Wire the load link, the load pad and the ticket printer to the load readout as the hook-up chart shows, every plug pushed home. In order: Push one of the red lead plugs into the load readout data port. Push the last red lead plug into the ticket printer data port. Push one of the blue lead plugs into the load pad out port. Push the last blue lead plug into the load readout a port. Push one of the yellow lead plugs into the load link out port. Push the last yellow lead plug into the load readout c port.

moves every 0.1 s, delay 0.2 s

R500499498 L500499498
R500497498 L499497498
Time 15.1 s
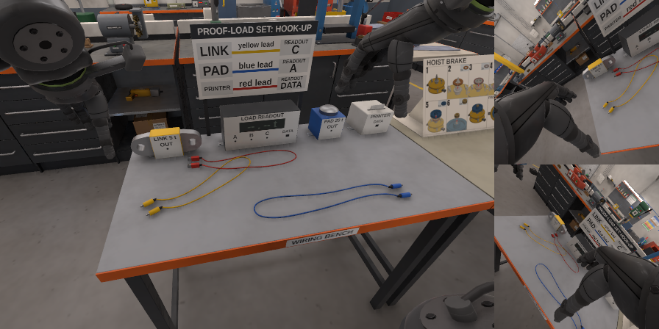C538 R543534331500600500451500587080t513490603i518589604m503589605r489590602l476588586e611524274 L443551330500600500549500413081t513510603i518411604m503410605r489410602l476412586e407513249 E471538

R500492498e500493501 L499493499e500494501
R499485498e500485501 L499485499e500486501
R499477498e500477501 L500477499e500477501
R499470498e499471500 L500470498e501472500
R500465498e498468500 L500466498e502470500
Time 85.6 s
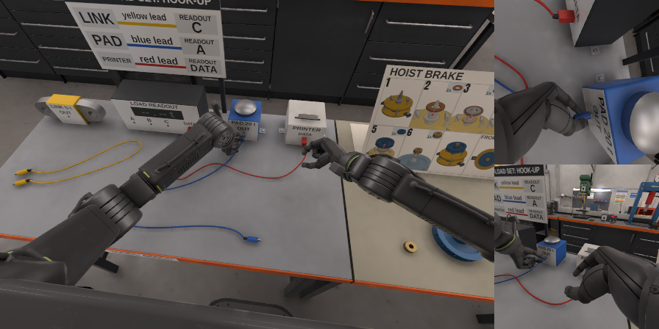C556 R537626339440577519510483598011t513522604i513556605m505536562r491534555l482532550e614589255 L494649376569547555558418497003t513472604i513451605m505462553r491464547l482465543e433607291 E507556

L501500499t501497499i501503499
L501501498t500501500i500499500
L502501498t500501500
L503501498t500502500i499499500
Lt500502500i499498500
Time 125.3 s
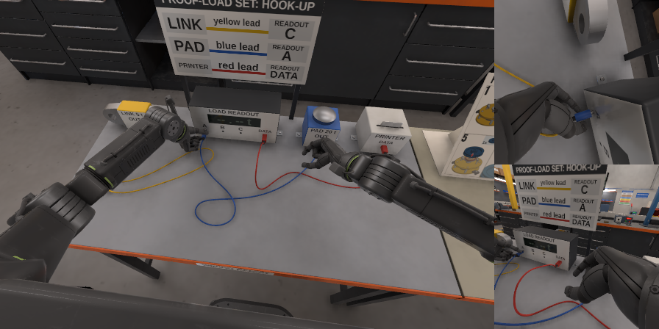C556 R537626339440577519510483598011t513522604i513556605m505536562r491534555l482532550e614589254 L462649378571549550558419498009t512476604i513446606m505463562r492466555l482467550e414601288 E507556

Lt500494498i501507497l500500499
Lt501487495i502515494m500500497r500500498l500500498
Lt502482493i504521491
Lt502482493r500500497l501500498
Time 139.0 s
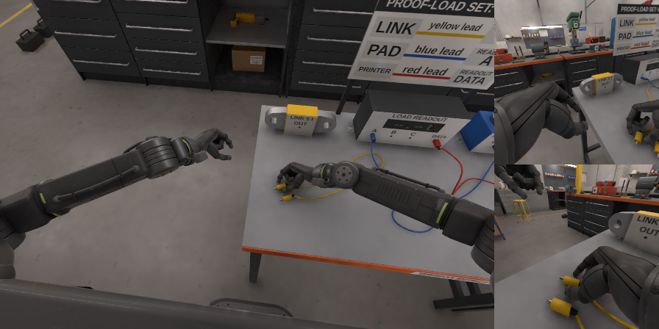C556 R526657337443579477463500593011t513522604i513556605m505536562r491534555l482532550e601591272 L487626344563577507489518402011t512477604i512444605m506464562r492466556l482467550e394592277 E507556

R500500499t499504500i500496500
hold
R501500499i500496500
Rt500504500i501496500
Ri501496500
Rt499504500i500496500
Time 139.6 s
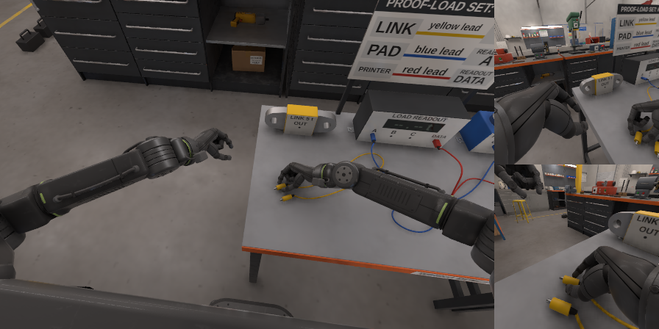C556 R526657337443579477463500593006t513526604i513552605m505537562r491534555l482532550e601591272 L487626344563577507489518402011t512477604i512444605m506464562r492466556l482467550e394592277 E507556

Rt499501499i500498499
Rt500506498i501494498m500500499r500500499l501501499
Rt500510496i502490496m500500497r500500497l501500498
Rt500507498i501494498l501500498
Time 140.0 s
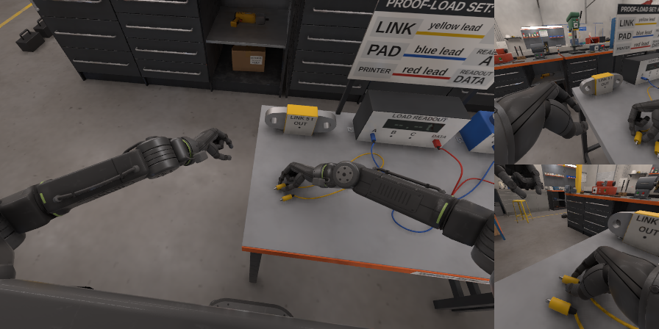C556 R526657337443579477463500593004t513527605i513551606m505537562r491534555l482532550e601591272 L487626344563577507489518402011t512477604i512444605m506464562r492466556l482467550e394592277 E507556

R500497499t499504499i500497499m500500497l500500498
R501492499500501500500m500500497r500500498l500500498
R501487500498504500500t500503499
R502484501496508501500r500501498l500501499
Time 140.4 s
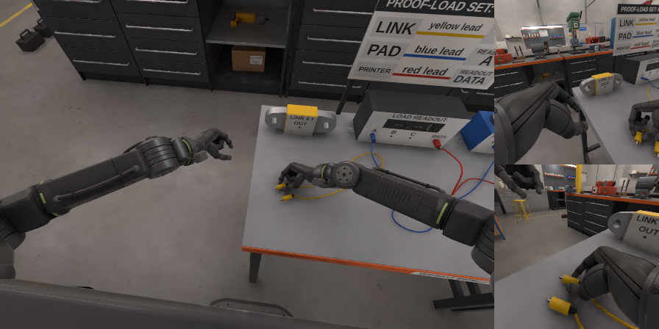C556 R526657337443579477463500593003t513527604i513550605m505537559r492534553l482533548e601591272 L487626344563577507489518402011t512477604i512444605m506464562r492466556l482467550e394592277 E507556

R502484501494513501500
R503483503492517502500t501505499l500501499
R504484504490520503500t501504499
R505484505489522503500t501505499i501496499
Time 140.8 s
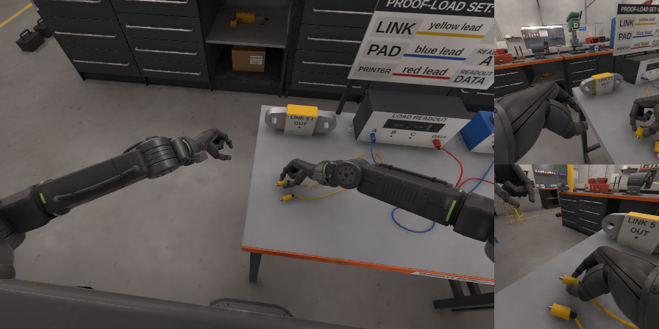C556 R527652337440577479472504596004t513527604i513550605m505537557r492535551l482534546e604587273 L487626344563577507489518402011t512477604i512444605m506464562r492466556l482467550e394592277 E507556

R505487505489523504500t501506499i501495499m500500499r500500499
R506489506489524504500t501507498i501493498m500500498r500501498l500500499
R507491507489524504500t501508498i501492497m500500498l500501498
R507492509489524504500i501491497m500500498r500501498
